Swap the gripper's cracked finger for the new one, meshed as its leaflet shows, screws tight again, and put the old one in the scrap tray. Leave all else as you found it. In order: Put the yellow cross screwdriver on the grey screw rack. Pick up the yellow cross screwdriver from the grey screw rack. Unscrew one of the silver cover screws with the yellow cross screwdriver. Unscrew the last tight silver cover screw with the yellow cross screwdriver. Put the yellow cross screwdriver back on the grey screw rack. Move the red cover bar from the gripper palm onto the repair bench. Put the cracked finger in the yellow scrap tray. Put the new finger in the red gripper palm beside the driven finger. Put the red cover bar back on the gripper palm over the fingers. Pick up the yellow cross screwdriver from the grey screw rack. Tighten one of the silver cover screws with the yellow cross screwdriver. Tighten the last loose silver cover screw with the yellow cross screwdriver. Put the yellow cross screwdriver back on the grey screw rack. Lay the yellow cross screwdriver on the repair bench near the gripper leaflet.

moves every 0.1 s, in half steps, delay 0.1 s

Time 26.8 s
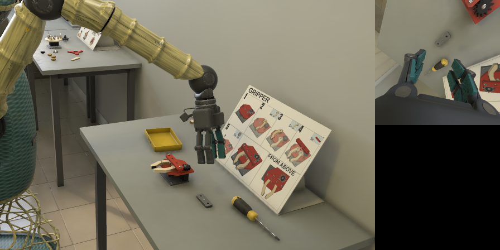C524 R529651540519594470554516583062e413542537

R591552458487540463500
R586546464487536463500
R565534473490528471500
R542522482493518481500
R519508489496508488500
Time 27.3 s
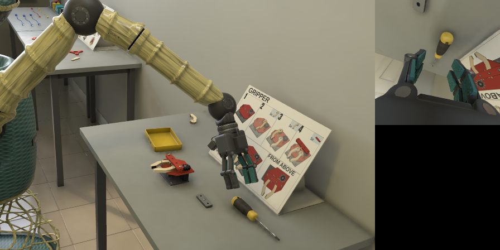C524 R554665529531581451583503556062e431556562

hold
hold
hold
hold
R500500498
hold
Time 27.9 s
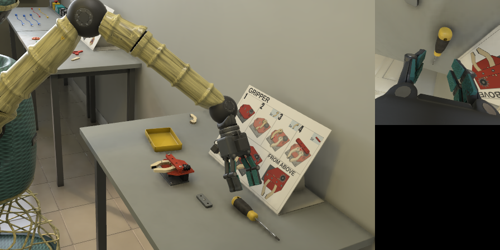C524 R555666528533580449584500554062e433558565

hold
hold
R505518491e511510490
R512540482e523522489
R515560478e531532494
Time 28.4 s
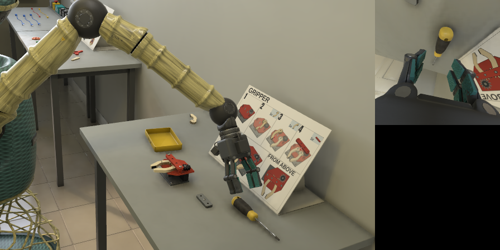C524 R556668526533580449584500554062e434559564

R512566482e534534500
R505552491e525526505
R499534496e513516506
R498514500
hold
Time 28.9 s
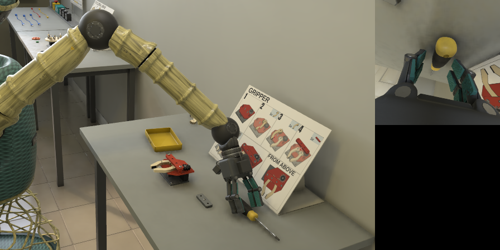C524 R558682523532580449584500554062e441567564

R500498500
hold
R500500500500502500460
R498500502500502500460
R498500502500500500460
R500498500500500500464
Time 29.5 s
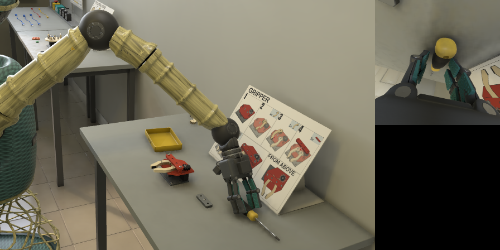C524 R558682523532580449585500553036e441567565

hold
hold
hold
hold
hold
R498478500
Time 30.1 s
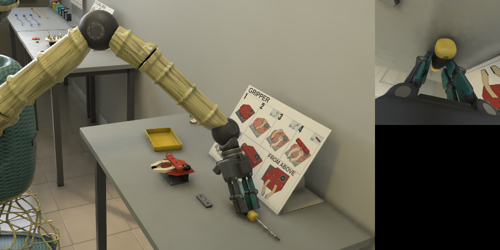C524 R558682523532580449585500553032e441567564

R497454504503502496500
R487436524516512486500
R475430544533526475500
R464432561552542463500e428430475
R453436571569554457500e417424465
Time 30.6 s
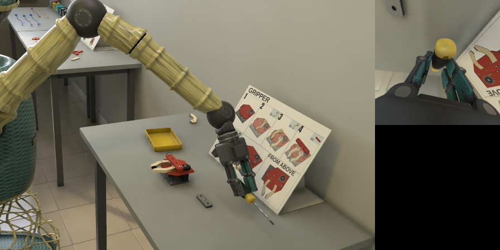C524 R554668530537583458590479539032e433558563

R446434562577558460500e410424447
R444430550582560465500e407428423
R439430530585560471500e405438393
R437434512586558477500e404448367
R442442487585554485500e413470342
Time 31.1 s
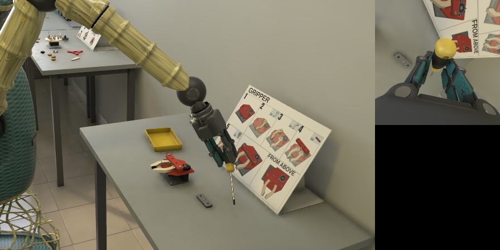C524 R541652542552585492579448468032e409539548

R449454468583550489500e423492327
R463476450580546493500e439514325
R476498439574540498500e458534334
R485522449553526501500e482538377
R494536473524512501500e503530433
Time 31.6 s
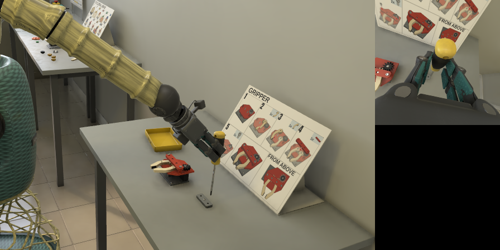C524 R529643531565571527543495410032e390538506

R497528494
R498510502
R498500500
hold
hold
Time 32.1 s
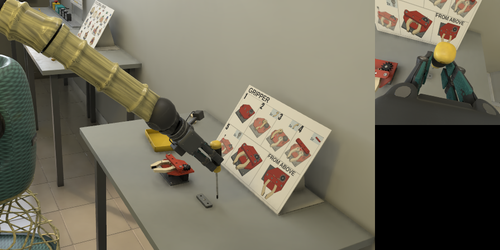C524 R528648529565570530541500409031e391542496

R500498502
R501498504
hold
hold
hold
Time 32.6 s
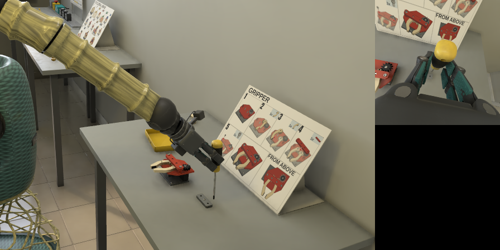C524 R528648530565570529541500409031e391542497

hold
R498504502495500511500
R496508503490500519500
R497506504492500515500
R498504498
R499508494
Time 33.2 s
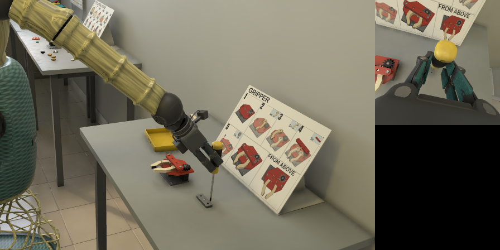C524 R528649530558577526541500409031e394538509

R500512500500500500500
R507510509497500504500
R511510511494500513500
R517512510494500515500
R515514506496500513500
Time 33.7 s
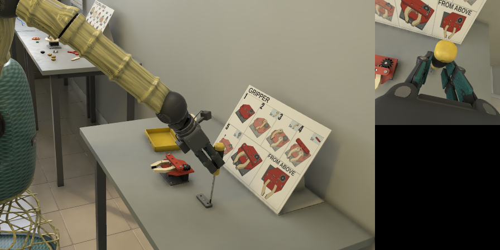C524 R530650530555580524541499409031e397538515

R508514503497500508500
hold
hold
hold
R500514502501500504500
R500514500
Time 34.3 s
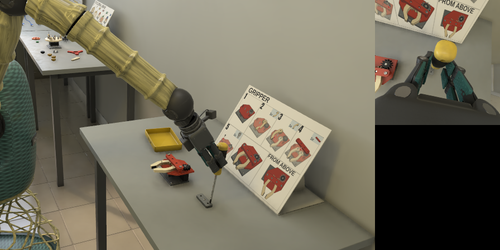C524 R531650531552583523541499409031e400538521

hold
R500512500
R500504500
R498496500500500502500
R485492496503500496500
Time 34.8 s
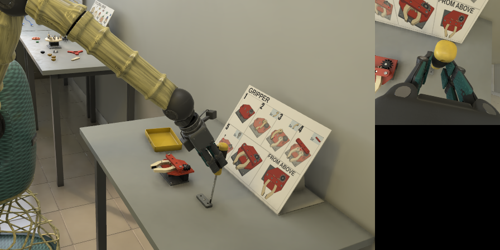C524 R531650531551583523541500409031e400538521

R477492491507500489500
R481496490505500491500
R496498499
hold
R500498502500500500500
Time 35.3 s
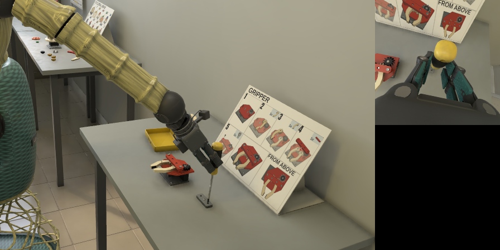C524 R528649529555579525541501409031e395537514

hold
hold
R500504502
R498506502
R498508500
